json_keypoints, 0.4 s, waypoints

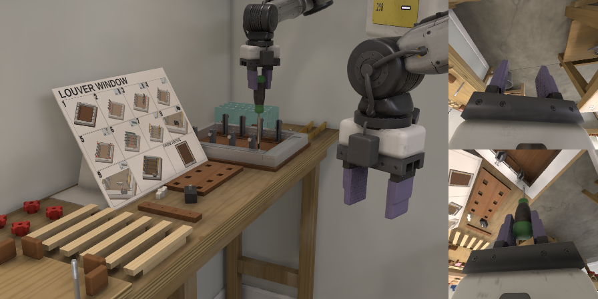R 292 -353 233, 0 0 -100, -96 -30 -1, 29. L 266 401 200, 0 1 -100, -58 82 0, 52. Base. Camera 527 1003 453, -10 -95 -28, -99 10 0
{"right": {"points": [291.6, -353.6, 353.3, 315.5, -346.2, 233.4, 268.9, -360.6, 233.2]}, "left": {"points": [265.5, 399.9, 320.3, 245.2, 430.1, 200.4, 286.5, 371.4, 200.1]}, "base": [0.0, 0.0, 0.000]}

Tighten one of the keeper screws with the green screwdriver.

{"right": {"points": [291.6, -353.6, 349.3, 302.0, -350.4, 229.4, 282.5, -356.4, 229.2]}, "left": {"points": [266.2, 400.6, 320.9, 245.9, 430.7, 201.0, 287.2, 372.0, 200.8]}, "base": [0.2, 0.4, 0.000]}
